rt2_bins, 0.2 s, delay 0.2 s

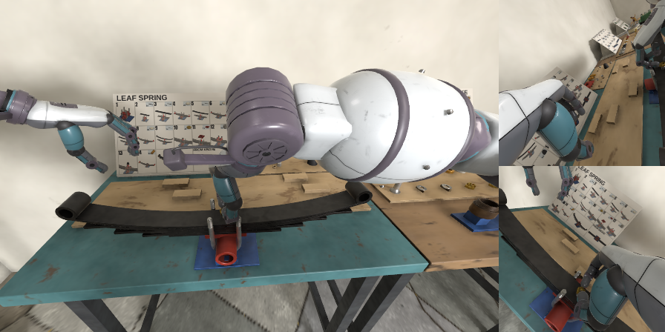R 574 21 107, -6 3 -100, 97 25 -5, 2, tips 24 41 134, 27 73 136, 9 54 85. L 718 298 169, 17 -20 -97, -63 73 -26, 57, tips 21 -19 153, 30 -97 155, 6 -96 155. Base. Head -4 31. Camera 268 -6 400, 85 -6 -52, -7 -100 0

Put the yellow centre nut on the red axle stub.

0 128 128 128 128 128 128 254 128 128 128 128 128 128 128 128 128 128 128 128 128 128 128 134 128 128 128 128 128 128 128 128 128 128 128 128 128 128
